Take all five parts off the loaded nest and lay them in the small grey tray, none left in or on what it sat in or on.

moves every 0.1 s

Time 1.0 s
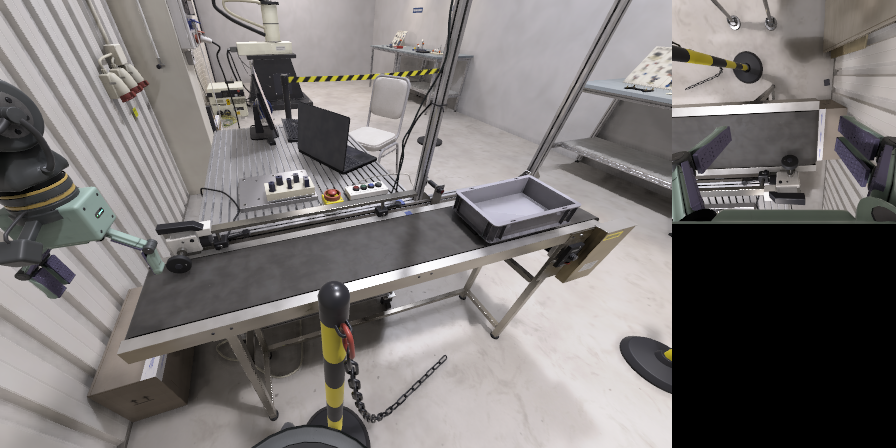C540 R415582314500600500403500475120e419546227

hold
R500497500
R500490500e500491500
R500482500e500482500
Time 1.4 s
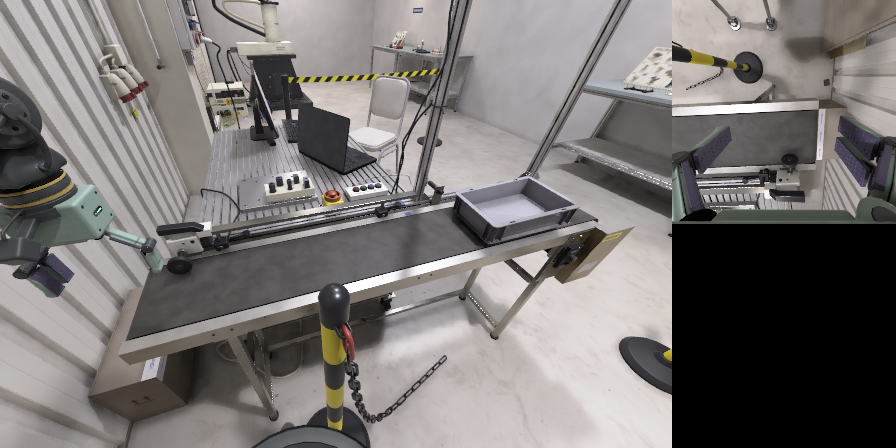C540 R415581314500600500403500475120e419547227

R500476500e500477500
R500476500e500477501
R500478500e500478500
R500483500e499480499
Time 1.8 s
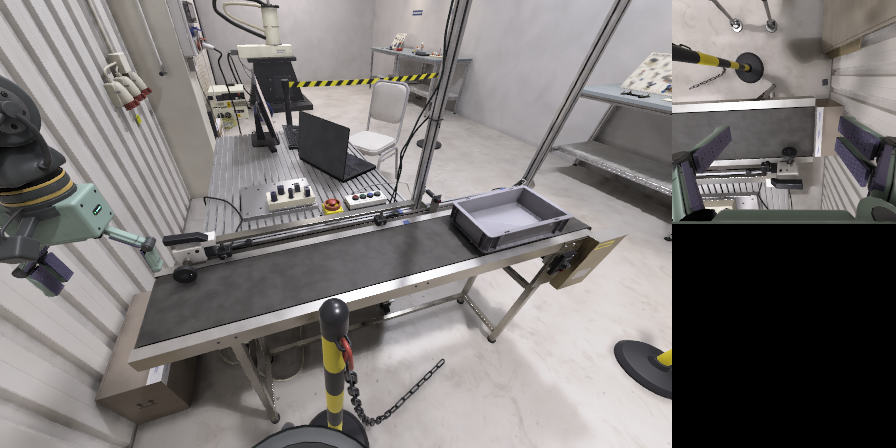C540 R415581314500600500403500475120e419546227

hold
hold
hold
hold
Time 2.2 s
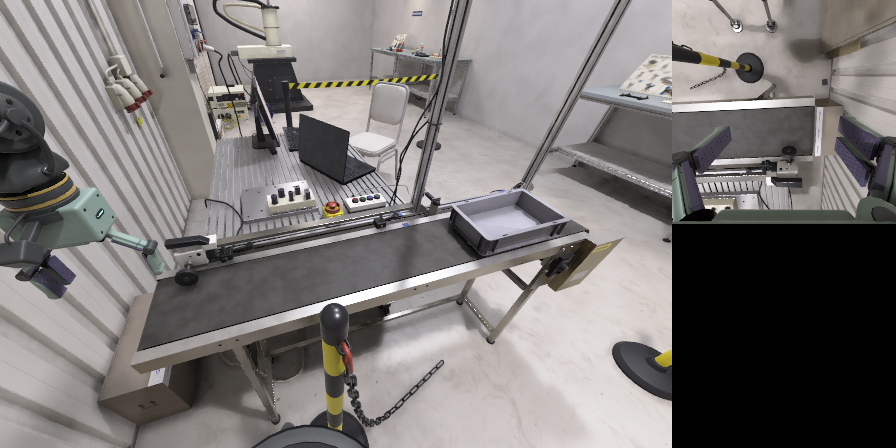C540 R415582314500600500403500475120e419546227

hold
hold
R499500501
R496500503501500502500
R492500506503499504500
